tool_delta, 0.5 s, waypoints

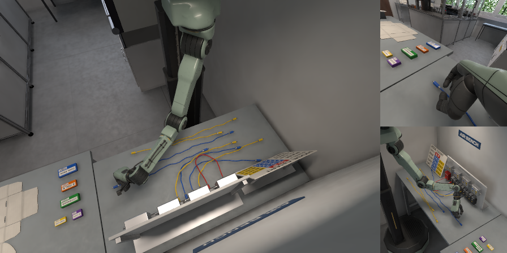R -401 1046 199, -23 91 -34, -72 8 69, 5, tips 22 39 128, 24 74 131, 7 52 89, -13 48 79. Base. Camera 1968, -1 87 48, 100 1 0

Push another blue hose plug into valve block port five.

R513534541488502519499t499500500i500500500m500500500r500500500 B500500500
